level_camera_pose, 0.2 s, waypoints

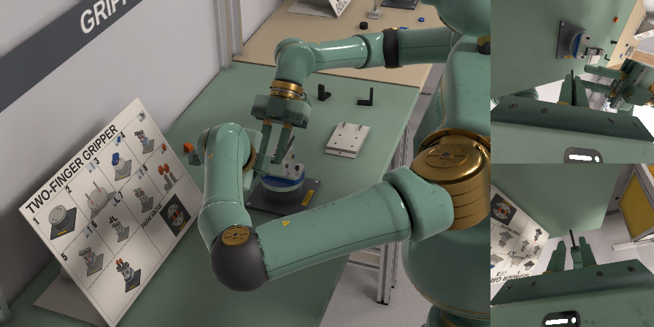R 2 854 1221, -29 72 -63, 92 1 -40, 26. L -19 851 1175, 28 71 65, 28 -71 65, 4. Base. Camera 1923, -3 58 81, 100 6 0
R500713555471572437592501460026 L495713544528571565528429565004 B500500500

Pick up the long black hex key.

R505710565475578443592500460026 L496713544527573563529431567000
